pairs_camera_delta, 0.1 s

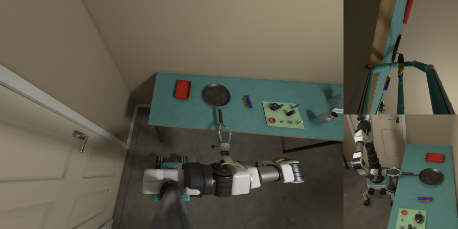R 404 89 1055, 5 -91 41, 23 -39 -89, 15, tips 0 -14 199, 12 7 200, -12 7 200. Base. Camera 1902, -1 -41 -91

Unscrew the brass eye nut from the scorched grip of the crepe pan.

position x=+0 y=+0 z=+0 rotation rx=-0.8 ry=+12.7 rz=-5.7 grip=-15 thumb thumb_x=+0 thumb_y=+4 thumb_z=-2 index index_x=-7 index_y=-4 index_z=-3 middle middle_x=+7 middle_y=-4 middle_z=-3 | base forward=+0 left=+0 turn_left=+0.0
